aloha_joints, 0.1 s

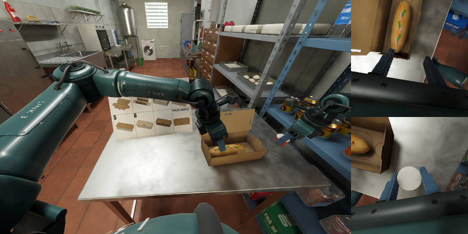R joints 88 59 -90 81 -84 76 -26, 548 -354 919, 17 19 -97, 73 -68 0, 44. L joints 101 19 -96 104 -88 61 19, 426 -68 975, 15 -40 -91, -93 -37 1, 62. Torso joints 355. Base. Camera 114 19 1297, 78 17 -60, 21 -98 0
[1.766, 0.328, -1.678, 1.816, -1.532, 1.064, 0.324, 0.56, 1.544, 1.034, -1.564, 1.412, -1.466, 1.320, -0.460, 0.40, 0.355, 0.000, 0.000, 0.000]

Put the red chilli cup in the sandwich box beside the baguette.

[1.766, 0.328, -1.678, 1.817, -1.532, 1.063, 0.324, 0.56, 1.553, 0.994, -1.538, 1.402, -1.420, 1.385, -0.682, 0.37, 0.355, 0.000, 0.000, 0.000]
